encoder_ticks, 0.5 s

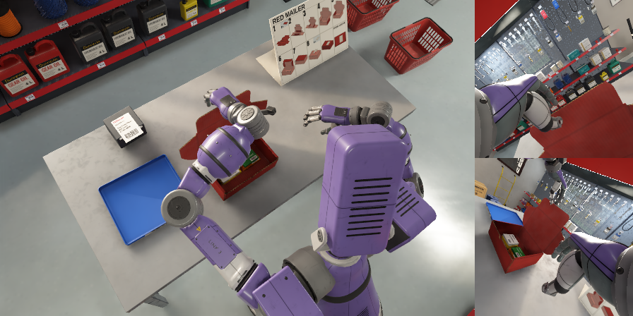R joints 15 48 33 127 84 -79 -18, 401 -303 211, 28 20 -94, 76 56 34, 58, tips 15 11 125, 21 83 125, 4 83 125, -13 84 122. L joints 111 16 -75 96 35 -91 73, 596 -25 324, 37 1 -93, -93 -3 -37, 26, tips 15 -26 124, 21 -67 125, 4 -69 125, -13 -70 122. Torso joints 483. Base. Camera 89 331 1235, 32 -29 -90, -58 -81 6
2220,2589,2422,3496,3001,1153,1845,58,15,11,125,21,83,125,4,83,125,-13,84,122,3310,2234,1195,3143,2450,1008,2878,26,15,-26,124,21,-67,125,4,-69,125,-13,-70,122,483,0,0,2048

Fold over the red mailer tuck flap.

2220,2589,2422,3496,3001,1153,1845,58,15,11,124,20,83,125,3,84,126,-13,84,122,3293,2237,1187,3149,2434,1016,2886,30,15,-24,124,21,-69,125,4,-69,126,-13,-69,122,483,0,0,2048
